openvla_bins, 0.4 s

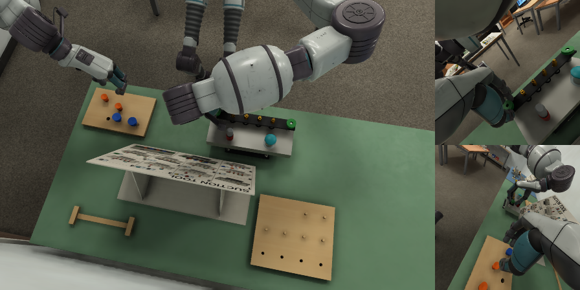R -336 -191 958, 3 36 93, 94 32 -15, 40, tips 22 28 153, 34 89 154, 9 88 155. L -6 -109 951, 3 35 94, -42 85 -31, 19, tips 22 -37 153, 35 -76 155, 9 -77 154. Base. Camera 1772, -3 -36 -93

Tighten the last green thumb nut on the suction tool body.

128 128 128 128 128 128 86 128 128 128 128 128 128 128 128 128 128 128 128 128 128 128 45 129 139 131 129 122 130 128 123 130 128 128 128
